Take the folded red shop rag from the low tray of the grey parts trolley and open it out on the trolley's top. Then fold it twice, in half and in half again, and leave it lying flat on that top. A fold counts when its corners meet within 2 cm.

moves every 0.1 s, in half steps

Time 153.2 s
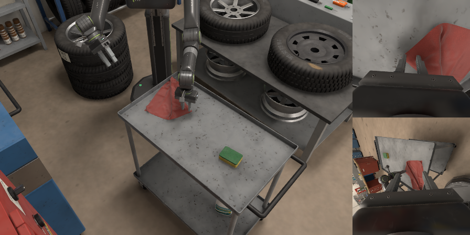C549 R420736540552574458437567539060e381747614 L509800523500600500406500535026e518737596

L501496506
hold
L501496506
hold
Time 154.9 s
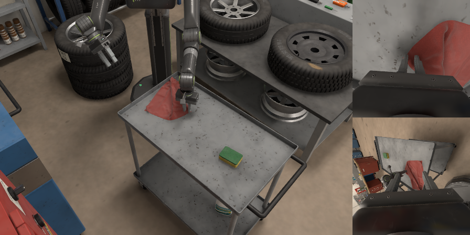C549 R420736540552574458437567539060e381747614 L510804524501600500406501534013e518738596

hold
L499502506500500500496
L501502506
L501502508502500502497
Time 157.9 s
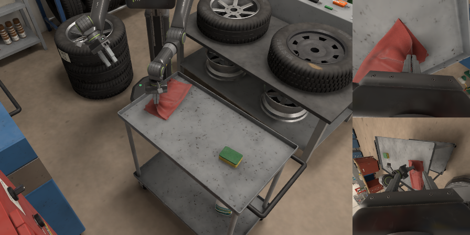C549 R420736540552574458437567539060e381747614 L469792528493600496402492482002e497739600

hold
L504498502
hold
hold
L502498502
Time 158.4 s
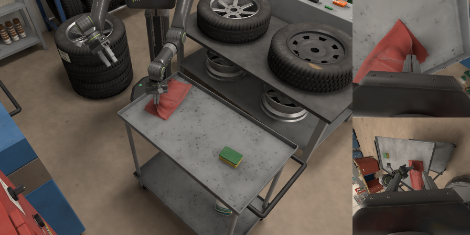C549 R420736540552574458437567539060e381747614 L469792528493600496402492482002e497739600

hold
hold
L491508507500496502500
L479520508498490504500
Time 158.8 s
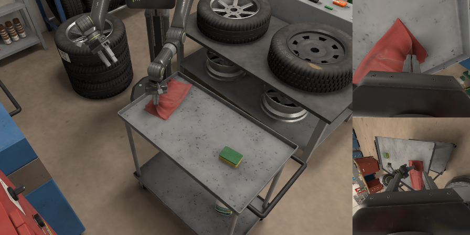C549 R420736540552574458437567539060e381747614 L468794528492600496403491479002e497738600

L469528511498488502500
L467530512498488502500
L471526509498492502500
L481520506500496502528
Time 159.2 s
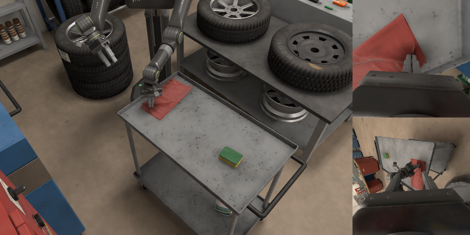C549 R420736540552574458437567539060e381747614 L461801530491599494404490472002e493738601

L492510505
hold
hold
hold
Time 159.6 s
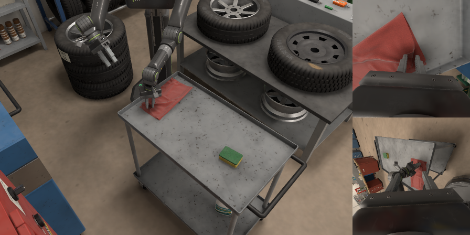C549 R420736540552574458437567539060e381747614 L460802530490599495405489472028e492737601

hold
hold
hold
L500482504500500498500
L498466502
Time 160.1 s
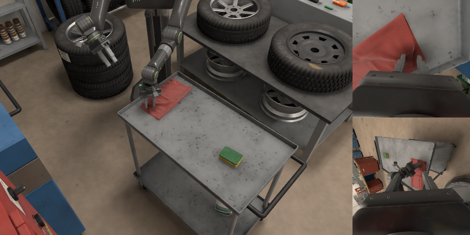C549 R420736540552574458437567539060e381747614 L460800530491599495405490472030e492737601

L498450504498500500500
L503438506498502500505
L515442512494512503500
L528448517486522504511
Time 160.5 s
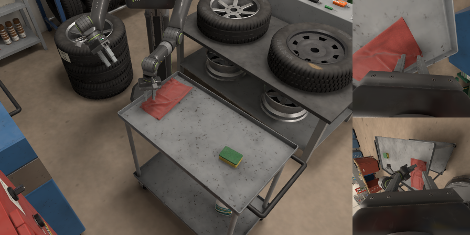C549 R420736540552574458437567539060e381747614 L462787531490599491403488478037e493740603

L534462520484526504500
L534470520482528504506
L534472520482530504500
L533472523482530504506
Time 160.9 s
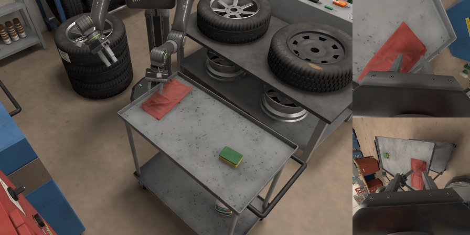C549 R420736540552574458437567539060e381747614 L469780535483597480401483502053e498751611

L533474523482530504500
L533474523482530504507
L533472523482530504500
L530472521483528506506
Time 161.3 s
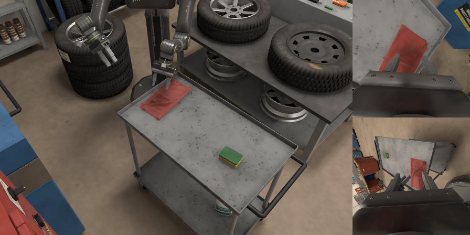C549 R420736540552574458437567539060e381747614 L476774540474592472405482527066e504757617

L530472521483528506500
L533470523482528504516
L539462526484526504500
L545456529488520503520
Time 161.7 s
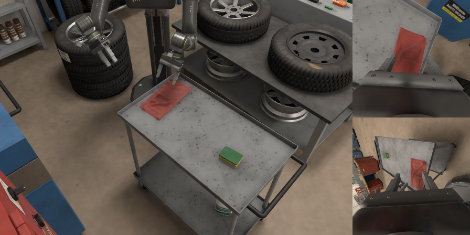C549 R420736540552574458437567539060e381747614 L482767544466588467413483546082e514761620

L545456529494512503500
L541462526
L524478515
hold
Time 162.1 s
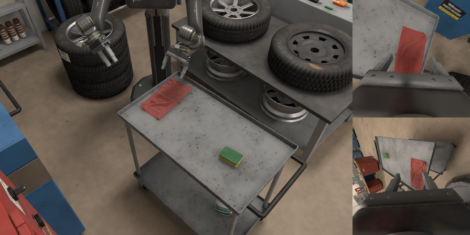C549 R420735540552574458437567539060e381747614 L491760549463587466416484551100e525761620

hold
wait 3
L500498502
hold
hold
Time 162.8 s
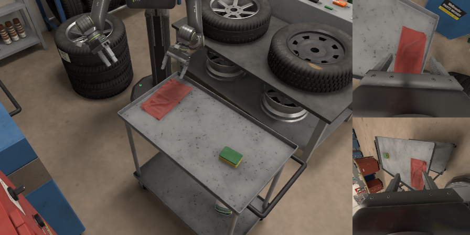C549 R420736540552574458437567539060e381747614 L491760548463587467416483551100e525761620

R508510501496494504497 L499506510498504498494
R516522500493486511500 L502516520498510496484
R522530500492480515500 L505524528497512494500
R528536501492476517500 L503528530495514492474
